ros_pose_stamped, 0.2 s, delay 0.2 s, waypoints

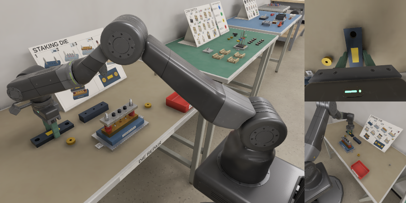R 655 367 15, -1 0 -100, 100 6 -1, 48. Base. Camera -36 546 544, 57 -61 -54, -73 -68 0
pose: {position: {x: 0.6549, y: 0.3665, z: 0.0154}, orientation: {x: -0.684, y: -0.730, z: 0.002, w: 0.002}}
gripper: {position: 0.0480}
base: {forward: 0.0000, left: 0.0000, turn_left: 0.000}

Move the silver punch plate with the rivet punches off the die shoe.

pose: {position: {x: 0.6511, y: 0.3621, z: 0.0357}, orientation: {x: -0.682, y: -0.731, z: 0.002, w: 0.002}}
gripper: {position: 0.0598}
base: {forward: -0.0001, left: 0.0002, turn_left: 0.000}
